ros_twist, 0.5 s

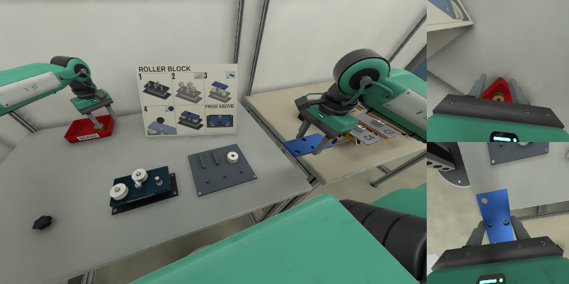R 309 -411 146, 0 0 -100, 100 -5 0, 59. L 738 221 91, 1 0 -100, -51 86 0, 54. Base. Camera 130 -30 463, 65 -25 -72, -36 -93 0

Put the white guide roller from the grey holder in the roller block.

right_twist: {linear: {x: 0.000, y: 0.000, z: 0.000}, angular: {x: 0.00, y: 0.00, z: 0.00}}
right_gripper: {position: 0.049}
left_twist: {linear: {x: -0.185, y: -0.155, z: 0.001}, angular: {x: 0.00, y: 0.00, z: -0.24}}
left_gripper: {position: 0.054}
cmd_vel: {linear: {x: 0.000, y: 0.000}, angular: {z: 0.000}}
